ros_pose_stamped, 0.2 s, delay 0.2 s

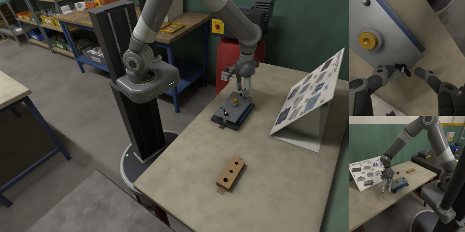R 411 356 89, 0 0 -100, -84 54 0, 45, tips 0 -41 176, 30 125 157, 0 27 178, -30 124 157. Base. Camera 907 -425 725, -62 43 -66, 64 76 -10
pose: {position: {x: 0.4113, y: 0.3559, z: 0.0894}, orientation: {x: -0.480, y: 0.878, z: -0.001, w: 0.001}}
gripper: {position: 0.0453}
thumb: {thumb_x: 0.0000, thumb_y: -0.0412, thumb_z: 0.1758}
index: {index_x: 0.0303, index_y: 0.1248, index_z: 0.1567}
middle: {middle_x: 0.0000, middle_y: 0.0274, middle_z: 0.1781}
ring: {ring_x: -0.0303, ring_y: 0.1245, ring_z: 0.1572}
base: {forward: 0.0000, left: 0.0000, turn_left: 0.000}

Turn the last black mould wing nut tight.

pose: {position: {x: 0.4175, y: 0.3513, z: 0.0892}, orientation: {x: -0.511, y: 0.859, z: -0.001, w: 0.001}}
gripper: {position: 0.0288}
thumb: {thumb_x: 0.0000, thumb_y: -0.0383, thumb_z: 0.1757}
index: {index_x: 0.0303, index_y: 0.1248, index_z: 0.1577}
middle: {middle_x: 0.0000, middle_y: 0.0187, middle_z: 0.1782}
ring: {ring_x: -0.0303, ring_y: 0.1245, ring_z: 0.1562}
